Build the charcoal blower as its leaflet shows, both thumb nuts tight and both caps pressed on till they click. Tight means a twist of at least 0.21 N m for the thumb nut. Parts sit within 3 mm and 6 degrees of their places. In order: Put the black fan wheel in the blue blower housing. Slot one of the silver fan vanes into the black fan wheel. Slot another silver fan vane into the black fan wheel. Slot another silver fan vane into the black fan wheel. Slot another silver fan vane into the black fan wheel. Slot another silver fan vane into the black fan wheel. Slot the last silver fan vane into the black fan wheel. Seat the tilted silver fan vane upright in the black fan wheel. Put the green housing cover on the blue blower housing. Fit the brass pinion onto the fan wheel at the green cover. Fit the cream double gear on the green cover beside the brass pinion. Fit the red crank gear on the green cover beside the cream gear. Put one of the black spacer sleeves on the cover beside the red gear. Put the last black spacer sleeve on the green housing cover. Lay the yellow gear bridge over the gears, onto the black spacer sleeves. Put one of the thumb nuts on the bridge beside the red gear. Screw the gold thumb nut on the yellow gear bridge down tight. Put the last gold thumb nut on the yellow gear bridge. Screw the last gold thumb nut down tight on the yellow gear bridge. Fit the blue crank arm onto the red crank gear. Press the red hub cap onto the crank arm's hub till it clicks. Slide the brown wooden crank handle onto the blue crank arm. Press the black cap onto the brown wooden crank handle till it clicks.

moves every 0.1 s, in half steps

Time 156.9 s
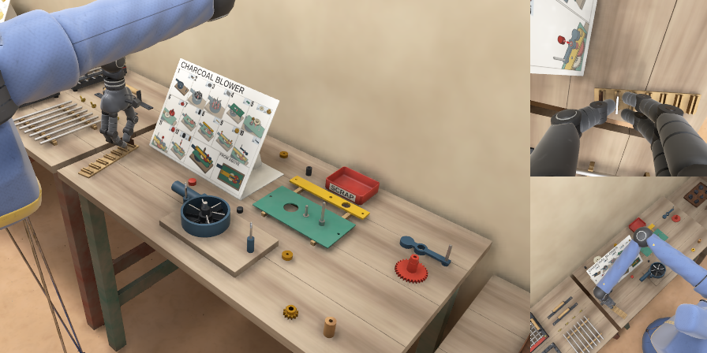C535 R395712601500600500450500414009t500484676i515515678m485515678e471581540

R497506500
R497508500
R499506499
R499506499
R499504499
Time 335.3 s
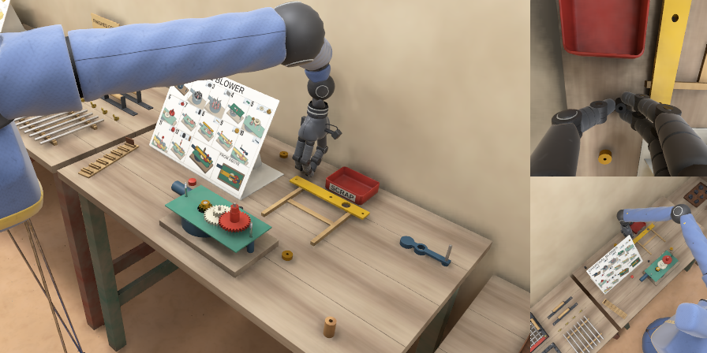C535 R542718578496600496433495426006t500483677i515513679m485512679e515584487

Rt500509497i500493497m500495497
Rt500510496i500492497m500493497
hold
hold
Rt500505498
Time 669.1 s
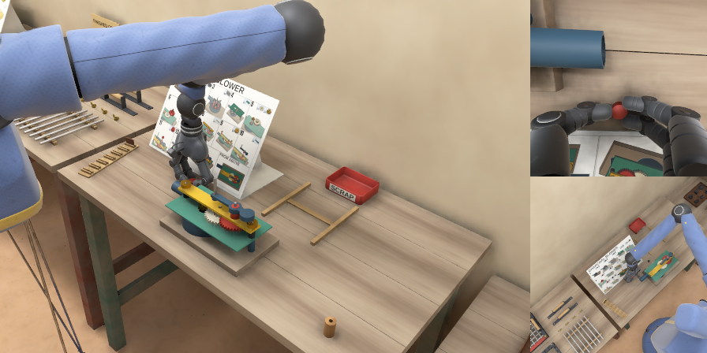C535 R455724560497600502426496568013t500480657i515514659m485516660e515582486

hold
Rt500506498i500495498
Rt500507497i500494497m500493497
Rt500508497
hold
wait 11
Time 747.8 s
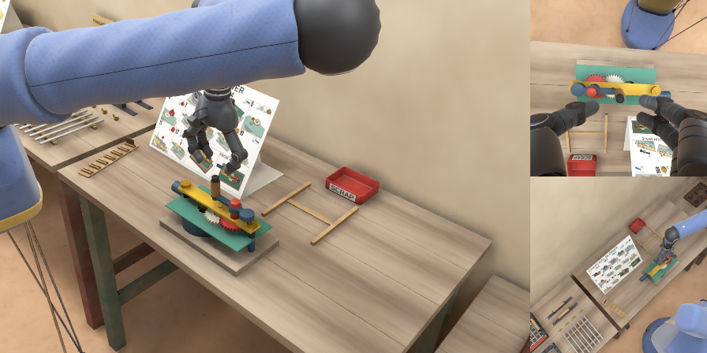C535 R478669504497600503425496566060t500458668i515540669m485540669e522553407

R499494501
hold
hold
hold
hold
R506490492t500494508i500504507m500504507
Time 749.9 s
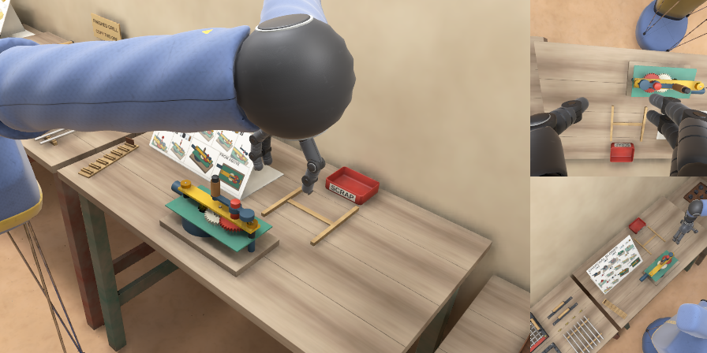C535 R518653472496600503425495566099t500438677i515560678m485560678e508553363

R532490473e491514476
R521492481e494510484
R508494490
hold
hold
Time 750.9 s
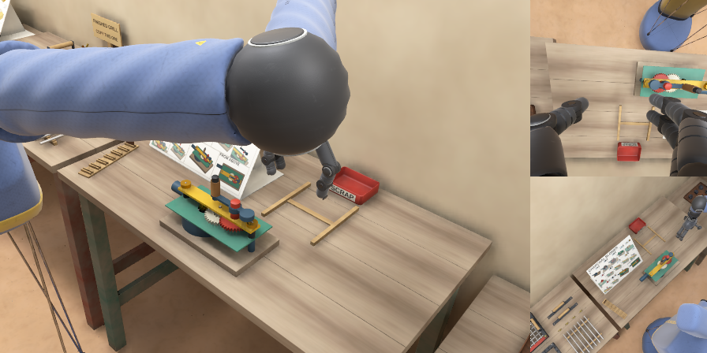C535 R524652467497600503425496566099t500438677i515560678m485560678e506555360

hold
hold
hold
hold
hold
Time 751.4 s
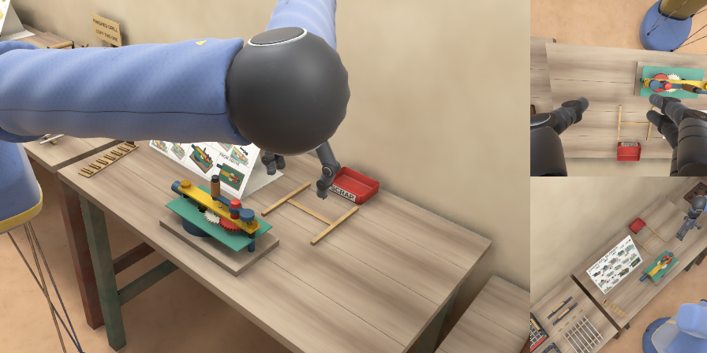C535 R524652467497600503425496566099t500438677i515560678m485560678e506555360

done
